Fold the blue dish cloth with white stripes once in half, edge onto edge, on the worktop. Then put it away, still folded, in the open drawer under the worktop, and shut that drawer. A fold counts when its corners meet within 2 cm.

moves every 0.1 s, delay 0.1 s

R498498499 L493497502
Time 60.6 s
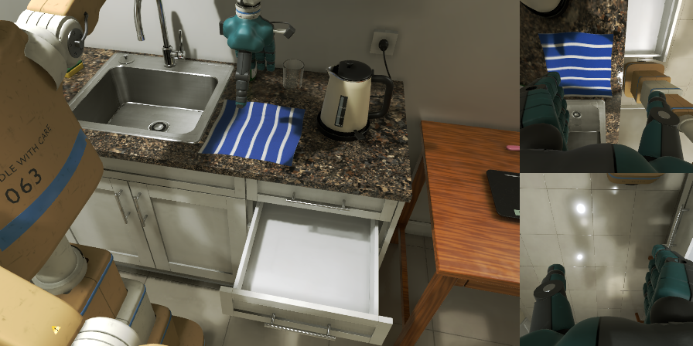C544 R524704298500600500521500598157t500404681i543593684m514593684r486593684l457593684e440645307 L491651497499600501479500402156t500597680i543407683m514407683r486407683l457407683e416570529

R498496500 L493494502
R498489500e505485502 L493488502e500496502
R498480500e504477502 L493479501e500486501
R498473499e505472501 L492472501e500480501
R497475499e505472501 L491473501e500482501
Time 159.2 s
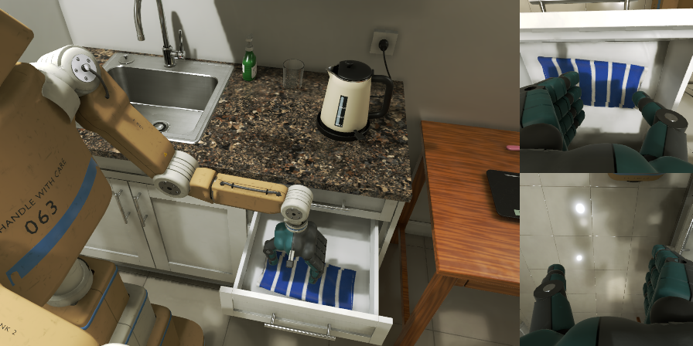C544 R524724298500600500521500598157t500404681i543593684m514593684r486593684l457593684e440665307 L524763424503600500402503521094t500562681i543443683m514443683r486443683l457443683e441691447

L493499506t500497500i500504500m500504500r500504500l500504500
L488501512500500501500t500492500i500505500m500505500r500505500l500505500
L483503519t500496500i500505500m500505500r500505500l500505500
L481504522500500501500t500496500i500505500m500505500r500505500l500505500
L479505523500500502500t500496500i500505500m500505500r500505500l500505500
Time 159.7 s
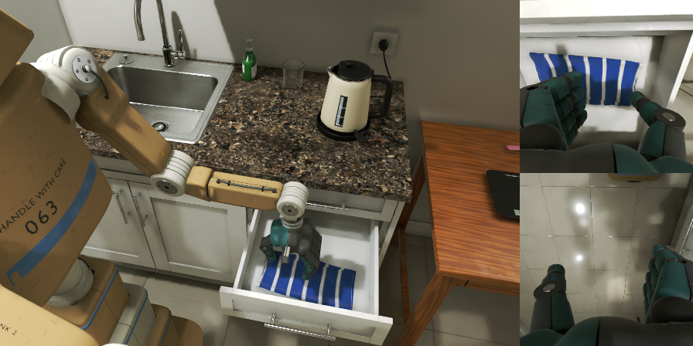C544 R524724298500600500521500598157t500404681i543593684m514593684r486593684l457593684e440665307 L518765430502600500402502520083t500557681i543448683m514448683r486448683l457448683e435695452

L480504522t500496500
L482503518t500500499i500501500m500501500r500501500l500501500
L486502514500500501500t500493499i500503500m500503500r500503500l500503500
L492500508t500498500i500501500m500501500r500501500l500501500
Lt500496500i500502500m500502500r500502500l500502500
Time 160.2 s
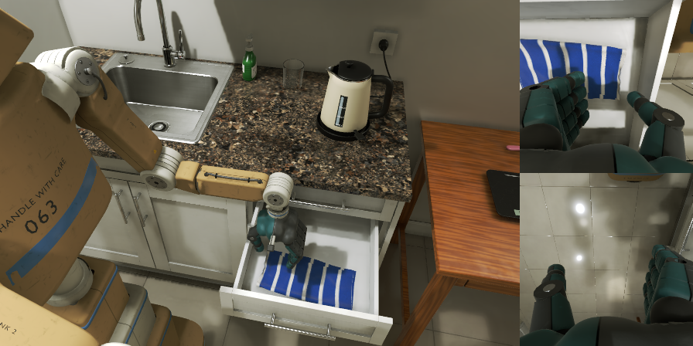C544 R523724298500600500521500598157t500404681i543593684m514593684r486593684l457593684e440665307 L510767440501600500402501521075t500553680i543452684m514452684r486452684l457452684e429697459

Lt500499500i500499500m500499500r500499500l500499500
hold
L500499499501501500500
L503504496501504501500
L508509492500507501500
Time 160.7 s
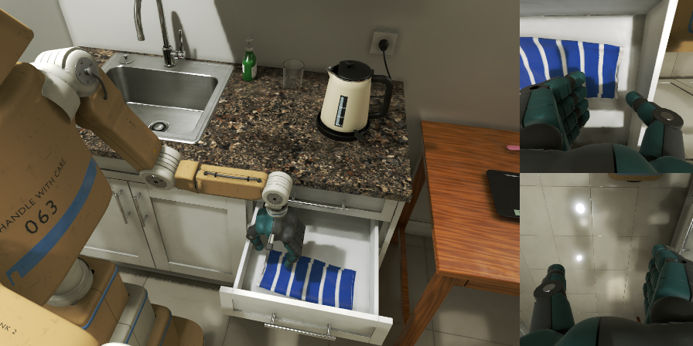C544 R524724298500600500521500598157t500404681i543593684m514593684r486593684l457593684e440665307 L510768440500600500402500522074t500551680i543452684m514452684r486452684l457452684e430697458

L511514490500509500500
L512517490500510500500
L511520490500509500500
L510520490500508500500
L507519493500507499500
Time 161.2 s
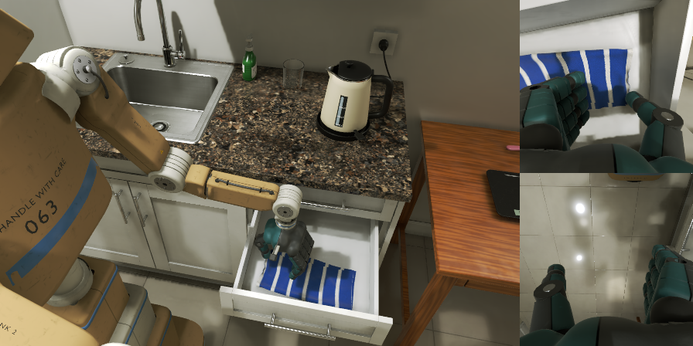C544 R524724298500600500521500598157t500404681i543593684m514593684r486593684l457593684e440665307 L516778435498600500407498538074t500551680i543452684m514452684r486452684l457452684e439693451

L504516495500505499500
L501513498
L500509499
L499504500500500499500
Lt500503500i500498500m500498500r500498500l500498500
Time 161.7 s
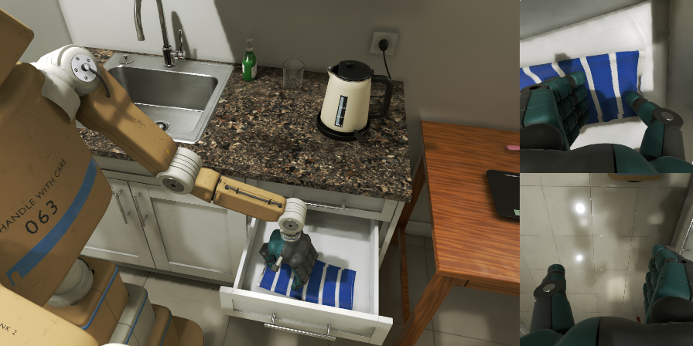C544 R523724298500600500521500598157t500404681i543593684m514593684r486593684l457593684e440665307 L519785432498600501410498543073t500551680i543452683m514452683r486452683l457452683e443690448

L496501501i500497500m500497500r500497500l500497500
L496501501i500497500m500497500r500496500l500496500
L495501502t500505500i500495500m500495500r500495500l500495500
L495501502
L494501502t500508500i500493500m500493500r500493500l500493500
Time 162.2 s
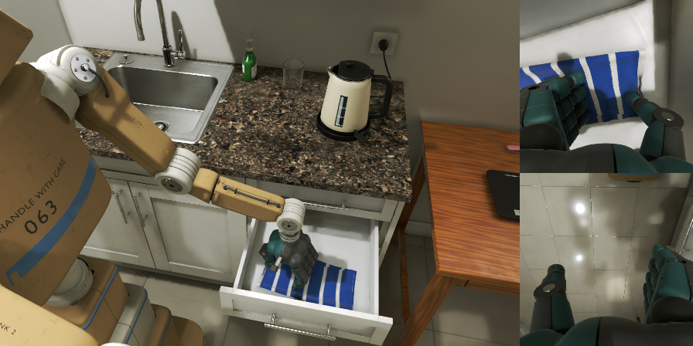C544 R524724298500600500521500598157t500404681i543593684m514593684r486593684l457593684e440665307 L518786433499600501410499543078t500553680i543449683m514449683r486449683l457449683e442691449

Lt500506500i500495500m500495500r500495500l500495500
L494501502t500510500i500491500m500491500r500491500l500491500
L494501502t500508500i500494500m500494500r500494500l500494500
L494501502t500511500i500491500m500491500r500491500l500491500
L495501502i500494500m500494500r500494500l500494500
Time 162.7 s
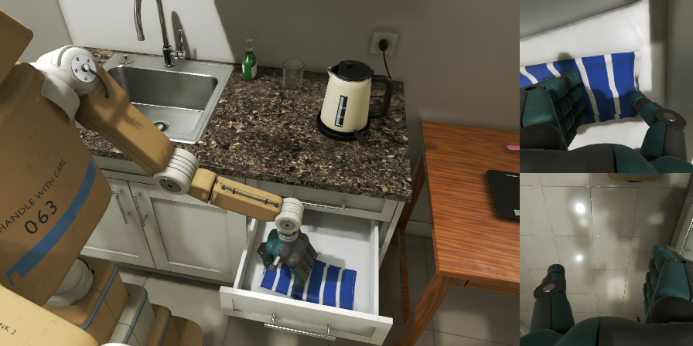C544 R524724298500600500521500598157t500404681i543593684m514593684r486593684l457593684e440665307 L517786433499600501410499543092t500560680i543442683m514442683r486442683l457442683e441692450

Lt500511500i500492500m500492500r500492500l500492500
L495500501t500506500i500493500m500493500r500493500l500493500
L495500501t500502500i500493500m500493500r500493500l500493500
L495500501t500501500i500493500m500493500r500493500l500493500
L495500502
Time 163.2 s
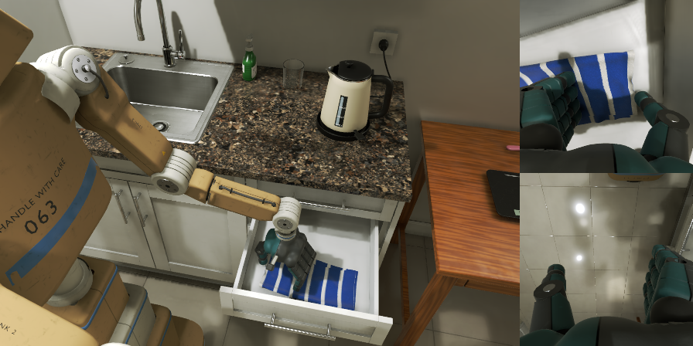C544 R524724298500600500521500598157t500404681i543593684m514593684r486593684l457593684e440665307 L516786434499600500410499543111t500569680i543432683m514432683r486432683l457432683e439693450

Li500497500m500497500r500497500l500497500
L496498501i500500501m500500501r500499500l500499500
L497496501i500502500m500502500r500502500l500502500
L498489500i500504500m500504500r500503500l500503500
L499482499500499500500i500505500m500505500r500504500l500504500
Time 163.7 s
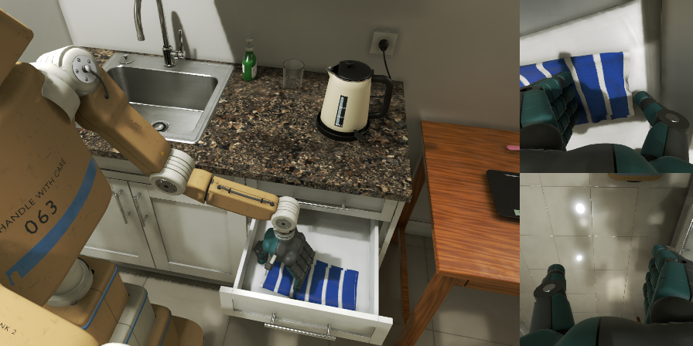C544 R524724298500600500521500598157t500404681i543593684m514593684r486593684l457593684e440665307 L515785434499600500410499543114t500569680i543429683m514429683r486429683l457429683e438694451

L500475496500497500500i500504500m500504500r500504500l500504500
L500472494500494500500i500503500m500503500
L503469490500491500500r500502500l500502500
L504469487500488500500
L506472485500488500500
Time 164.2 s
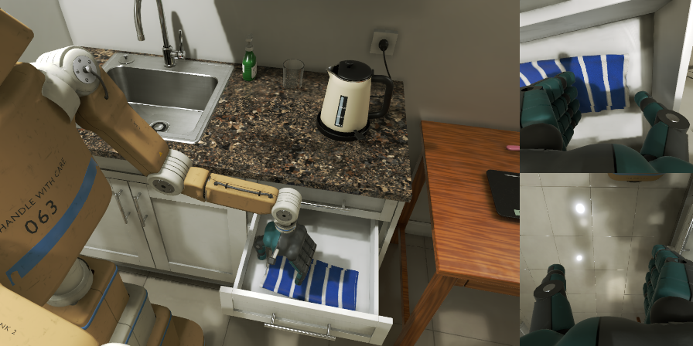C544 R523724298500600500521500598157t500404681i543593684m514593684r486593684l457593684e440665307 L516772431500600500406500533109t500569680i543434683m514434683r486434683l457434683e436694451

L504478487500489500500
L502487492500493500500
hold
hold
hold
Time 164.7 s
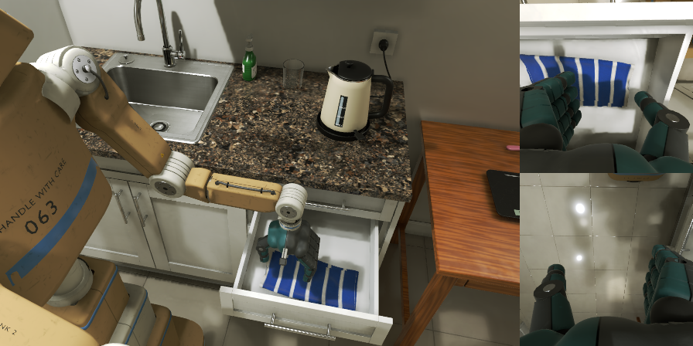C544 R524724298500600500521500598157t500404681i543593684m514593684r486593684l457593684e440665307 L518765427500600500402500520109t500569680i543434683m514434683r486434683l457434683e438693449

L500484497t500497500i500503500m500503500r500503500l500503500
L501469492499500500500t500492500i500509500m500509500r500509500l500509500
L502459485498500499500t500488500i500513500m500513500r500513500l500513500
L502457478497500499500t500488500i500513500m500513500r500513500l500513500
L503457469495500498500t500488500i500512500m500512500r500512500l500512500
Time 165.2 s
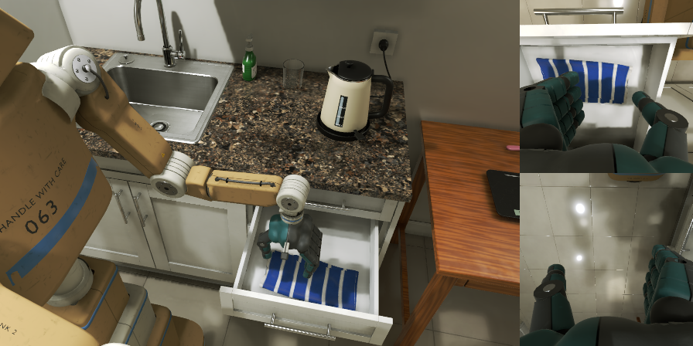C544 R523724298500600500521500598157t500404681i543593684m514593684r486593684l457593684e440665307 L519750421501600497402502520090t500561680i543445683m514445683r486445683l457445683e439693447

L504461462493499498500t500488500i500512500m500512500r500512500l500512500
L504469455491499497500t500488500i500512500m500512500r500512500l500512500
L504476451490499497500t500488500i500512500m500512500r500512500l500512500
L504483449489499496500t500488500i500511500m500511500r500511500l500511500
L504490448488499496500t500488500i500505500m500505500r500505500l500505500
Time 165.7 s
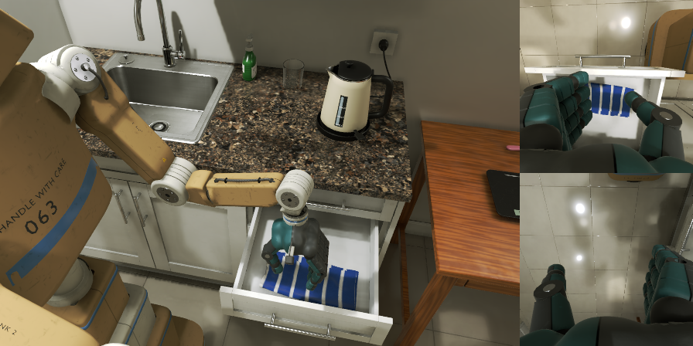C544 R524724298500600500521500598157t500404681i543593684m514593684r486593684l457593684e440665307 L522735397508598482402511517059t500546680i543461683m514461683r486461683l457461683e442690437

L504502449488499495500t500495500i500505500m500505500r500505500l500505500
L504515453488499495500t500495500
L503531464490499496500i500501500m500501500r500501500l500501500
L503542476492499497500t500492498i500503499m500503499r500503499l500503499
L502546489494499497500t500499500i500501500m500501500r500501500l500501500
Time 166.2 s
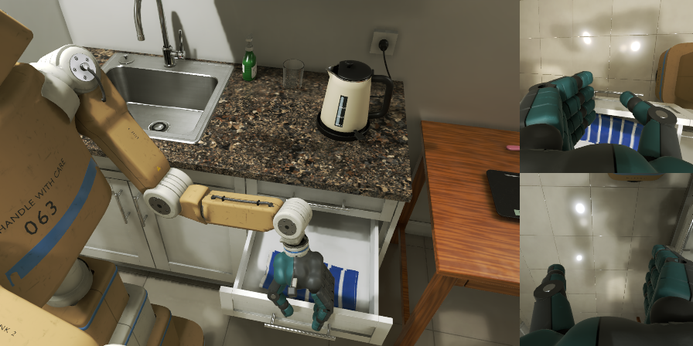C544 R523724297500600500521500598157t500404681i543593684m514593684r486593684l457593684e440665307 L525747374514593465403519513047t500539680i543466683m514466683r486466683l457466683e439690429

L501543498t500494499i500503500m500503500r500503500l500503500
L500535503t500501500i500499500m500499500r500499500l500499500
L500525504t500500501i500499500m500499500r500499500l500499500
L499513504
Lt500501500
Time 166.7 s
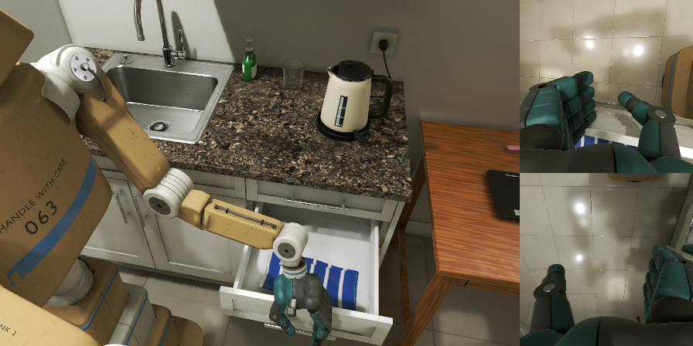C544 R524724297500600500521500598157t500404681i543593684m514593684r486593684l457593684e440665307 L526764373515591462403521512045t500537680i543466683m514466683r486466683l457466683e439690429

L499499502
L499499502
R498498501 L499498503
L500498507
L502498513
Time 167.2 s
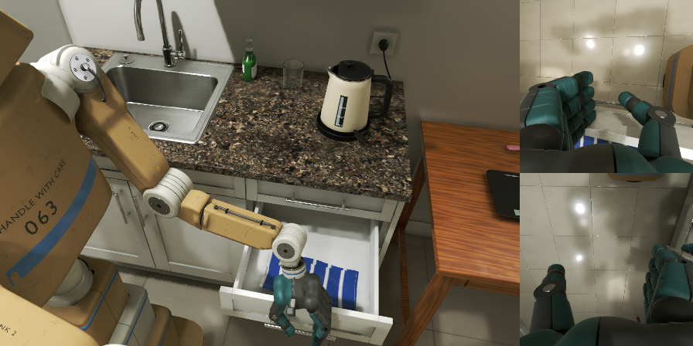C544 R523724297500600500521500598157t500404681i543593684m514593684r486593684l457593684e440665307 L526764374516591462403522512045t500537680i543466683m514466683r486466683l457466683e439691430

L503499520
L503499525501500499500
L505500532502499499500
L505500535503499499500
L505501539505499498500
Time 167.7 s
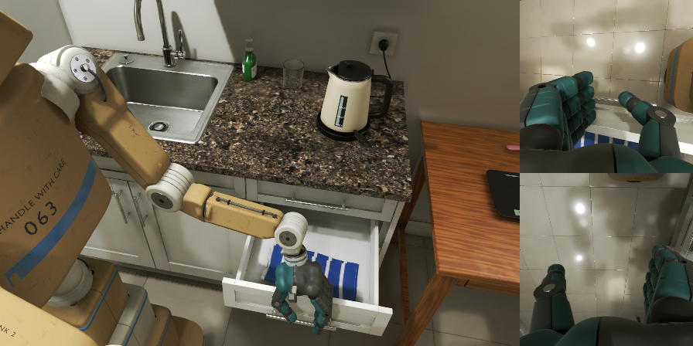C544 R523724297500600500521500598157t500404681i543593684m514593684r486593684l457593684e440665307 L528764386517592464404523513045t500537680i543466683m514466683r486466683l457466683e439692437

L505502542507499497500
L504503542510499496500
L502505542513498494500l500501500
L501506541515498493500l500501500
L501507540517498493500l500501501
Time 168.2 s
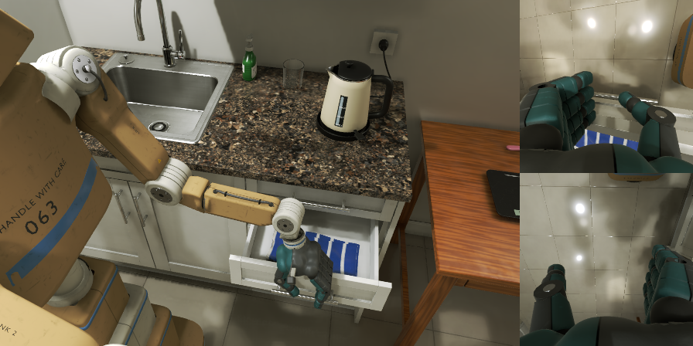C544 R523724297500600500521500598157t500404681i543593684m514593684r486593684l457593684e440666307 L531766407525595481406529517046t500537680i543466683m514466683r486466683l457466683e435695443

L501507539518498493500
L500507538518499494500
L500507539519499494500i500501500m500501500r500501500
L500507539519498495500l500502501
L500506541519498496500
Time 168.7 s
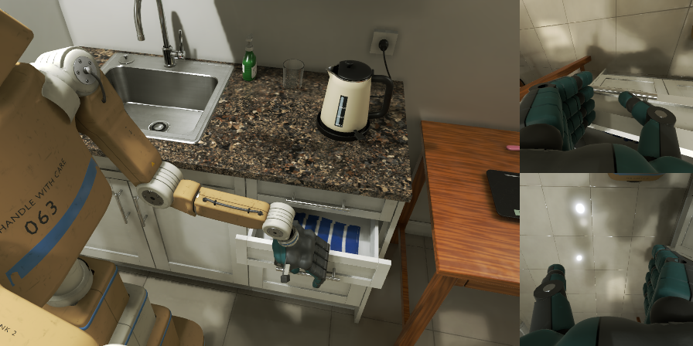C544 R523724297500600500521500598157t500404681i543593684m514593684r486593684l457593684e440665307 L532771427535593512409531527046t500537680i543465684m514465684r486465684l457465684e430697442

L501505542518498496500
L501504543515499497500
L502503542511499498500l500503501
L503501539508499498500l500503500
L503501536505499499500
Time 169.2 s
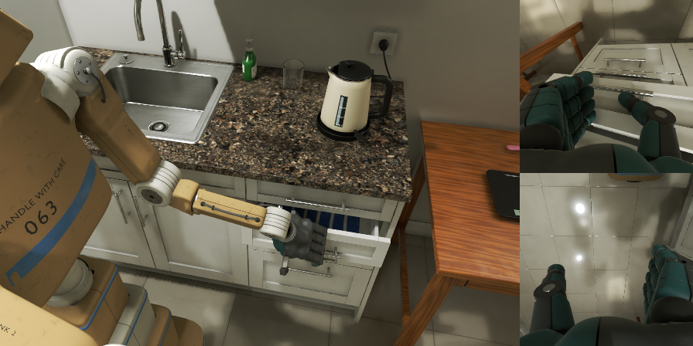C544 R523724297500600500521500598157t500404681i543593684m514593684r486593684l457593684e440665307 L534772447540585534410528534044t500536680i543466684m514466684r486466684l457466684e430698446

L503501531503499499500t500501501
L503501527
L502501521t500502501
L501501517501500500500t500503502
L500501511
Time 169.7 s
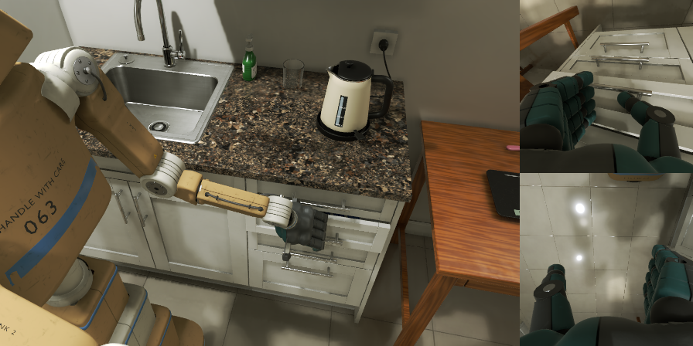C544 R523724297500600500521500598157t500404681i543593684m514593684r486593684l457593684e440665307 L536773459540584536410528534043t500535680i543466684m514466684r486466684l457466684e431697453

Lt500504502l500501500
hold
Lt500504501l500500499
Lt500501500l500499500
Lt500500499l500499500
Lt500499499
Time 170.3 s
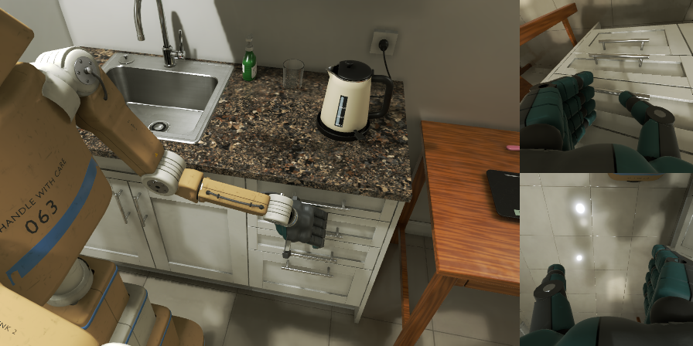C544 R523724298500600500521500598157t500404681i543593684m514593684r486593684l457593684e440665307 L536773460540584537410528534046t500538681i543466683m514466683r486466683l457466683e431697453

L499498498
hold
hold
hold
L497497489t500505500i500494500m500494500r500494500l500494500
L494496478498500500500t500511500i500489500m500489500r500489500l500489500
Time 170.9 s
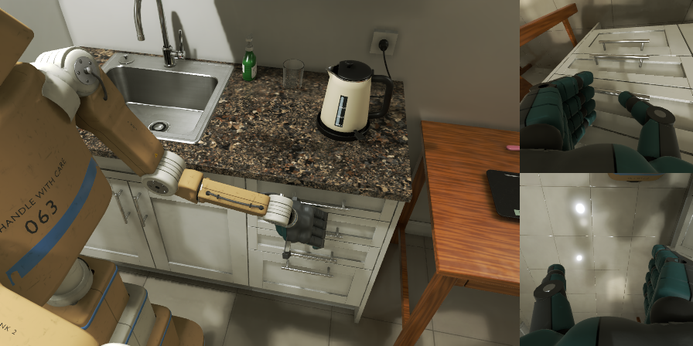C544 R523724298500600500521500598157t500404681i543593684m514593684r486593684l457593684e440665307 L536773460540584537410528534045t500537681i543466683m514466683r486466683l457466683e431697452

L492494469495500501500t500516500i500484500m500484500r500484500l500484500
L491491467493500502500t500515500i500487500m500487500r500487500l500487500
L492488464489500502500
L492486466486500502500
L492485469484500503500
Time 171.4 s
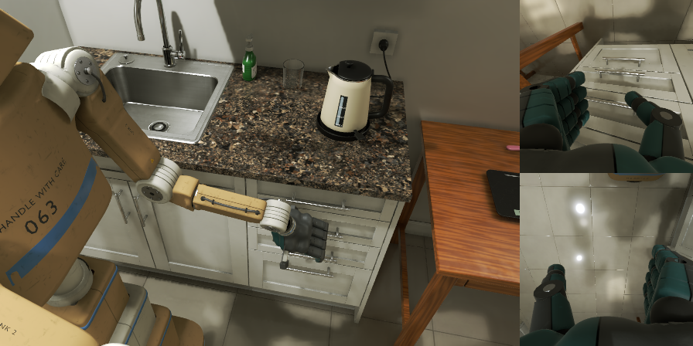C544 R523724298500600500521500598157t500404681i543593684m514593684r486593684l457593684e440665307 L533770442538589525409530530076t500552681i543450683m514450683r486450683l457450683e428698447

L492486473484501503500
L494486477484501503500
L495487481485500503500
L497491488491500502500
hold
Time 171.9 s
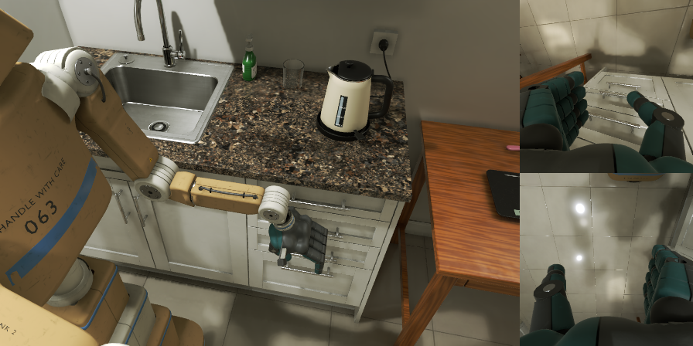C544 R523724298500600500521500598157t500404681i543593684m514593684r486593684l457593684e440665307 L530763429534594500408533522079t500554681i543449683m514449683r486449683l457449683e427699451

hold
hold
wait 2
L499498501
L499499502
hold
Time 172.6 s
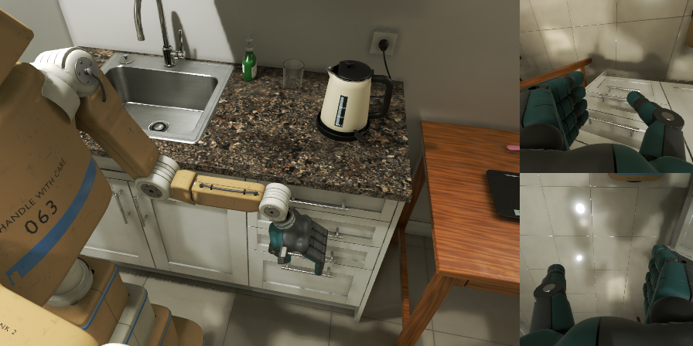C544 R523724298500600500521500598157t500404681i543593684m514593684r486593684l457593684e440665307 L530763429533594499408533522079t500554681i543449683m514449683r486449683l457449683e427699451

hold
hold
hold
L499498500
hold
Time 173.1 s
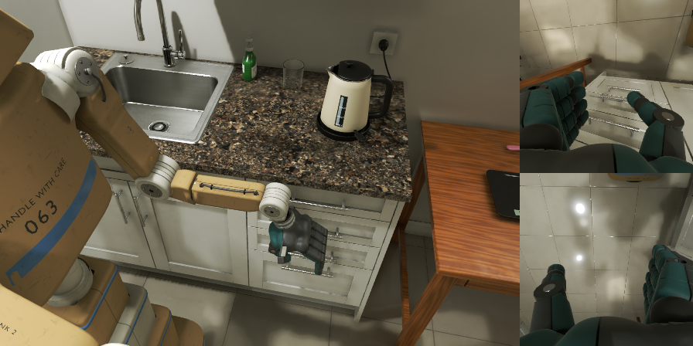C544 R523724298500600500521500598157t500404681i543593684m514593684r486593684l457593684e440665307 L530763429533594499408533522079t500554681i543449683m514449683r486449683l457449683e427699451

hold
hold
hold
hold
hold
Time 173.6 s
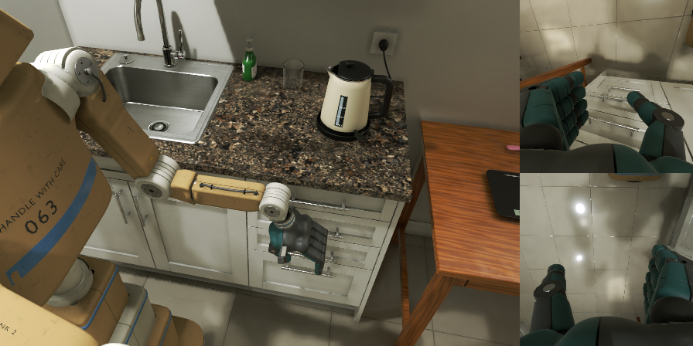C544 R523724298500600500521500598157t500404681i543593684m514593684r486593684l457593684e440665307 L530763429533594499408533522079t500554681i543449683m514449683r486449683l457449683e427699451

done
